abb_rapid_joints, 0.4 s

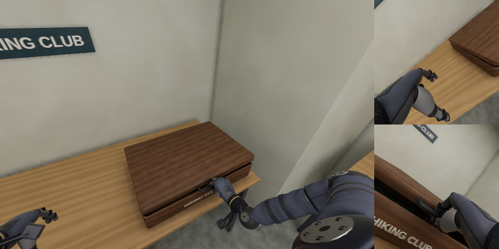R joints 22 68 -84 103 -67 -59 138, 460 -350 150, 66 -1 -75, 75 -1 66, 0, tips 17 42 123, 24 51 126, 5 43 121, -10 43 56, -22 42 51. L joints 55 67 -68 132 42 -70 64, 460 225 322, 0 -5 -100, -100 8 0, 90, tips 15 6 124, 24 -99 125, 6 -99 125, -10 -40 66, -21 -39 60. Torso joints 894. Base. Head -28 35. Camera 131 -42 822, 72 -38 -58, -47 -88 0
T_ROB_R: MoveAbsJ [21.7,67.8,-84.3,102.7,-66.8,-58.8,137.7], vmax, fine, tool0;
T_ROB_R: g_MoveTo 0.0;
T_ROB_R: Set_thumb [16.5,42.5,122.5];
T_ROB_R: Set_index [24.3,51.1,125.9];
T_ROB_R: Set_middle [5.4,43.0,120.7];
T_ROB_R: Set_ring [-10.2,43.0,55.9];
T_ROB_R: Set_little [-21.9,41.8,50.6];
T_ROB_L: MoveAbsJ [55.1,67.3,-67.5,132.0,42.4,-69.9,63.9], vmax, fine, tool0;
T_ROB_L: g_MoveTo 90.0;
T_ROB_L: Set_thumb [14.8,5.9,124.5];
T_ROB_L: Set_index [23.7,-99.3,125.2];
T_ROB_L: Set_middle [6.3,-99.0,125.3];
T_ROB_L: Set_ring [-10.0,-40.3,66.2];
T_ROB_L: Set_little [-21.2,-39.2,59.6];
Set_torso [893.5];
Set_base [0.0,0.0,0.0];
Set_head [-28.1,35.1];

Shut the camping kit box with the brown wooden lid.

T_ROB_R: MoveAbsJ [20.5,66.9,-84.8,101.3,-68.7,-59.7,139.1], vmax, fine, tool0;
T_ROB_R: Set_thumb [18.8,70.8,107.6];
T_ROB_R: Set_index [17.5,29.6,115.5];
T_ROB_R: Set_middle [4.7,35.8,116.0];
T_ROB_R: Set_ring [-10.6,42.5,55.5];
T_ROB_R: Set_little [-21.5,41.8,50.5];
T_ROB_L: MoveAbsJ [55.0,67.7,-67.5,132.4,42.3,-69.9,64.1], vmax, fine, tool0;
T_ROB_L: g_MoveTo 89.9;
T_ROB_L: Set_middle [6.3,-99.2,125.3];
T_ROB_L: Set_ring [-10.0,-40.5,65.4];
T_ROB_L: Set_little [-21.0,-39.1,59.7];
Set_base [-0.2,0.0,0.0];
